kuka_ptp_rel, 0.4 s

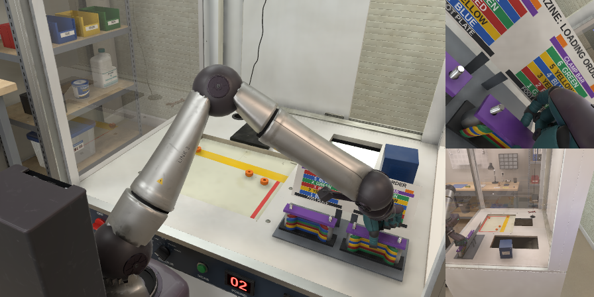R joints 22 43 -48 92 81 52 -110, 454 -424 61, 2 -22 -98, 100 -1 2, 15, tips 17 26 107, 17 67 108, 6 45 64, -10 43 57, -22 41 51. Torso joints 605. Base. Camera -337 -417 693, 78 40 -49, 46 -89 1

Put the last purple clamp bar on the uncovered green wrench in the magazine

PTP_REL {A1 -0.01, A2 -0.05, A3 -0.05, A4 -0.02, A5 -0.08, A6 0.05, A7 0.07}
GRIP(16.9)
SET_thumb({thumb_x 0.0, thumb_y -6.0, thumb_z 1.4})
SET_index({index_x -0.7, index_y 8.0, index_z 2.4})
